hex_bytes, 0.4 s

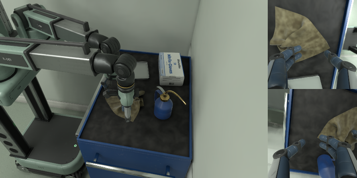R -30 642 525, 0 100 2, -10 -2 99, 38, tips 0 -28 145, 12 27 146, -12 27 146. L -87 681 693, 2 100 -1, -97 2 25, 62, tips 0 41 146, 12 -38 147, -12 -38 147. Camera 733, 0 69 72, 100 0 0

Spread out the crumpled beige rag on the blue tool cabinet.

73DA4498B8068009E6B288008008008008008008008008007D18D38207F97FC656B188007728018008517FB8008547FB
